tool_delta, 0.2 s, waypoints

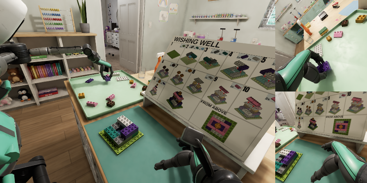R 109 329 233, -49 72 50, 72 0 70, 96, tips 15 -12 123, 21 106 124, 4 106 125, -13 107 122, -28 104 102. L -206 342 824, 0 100 -1, -81 -1 -58, 27, tips 15 -24 124, 24 -65 126, 6 -67 125, -11 -43 56, -22 -42 51. Camera 393, 2 48 88, 100 -4 0

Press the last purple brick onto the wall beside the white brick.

R500500500500499500500 L530509480500500500485t503468489i497518494m499515494r500499500l500500500
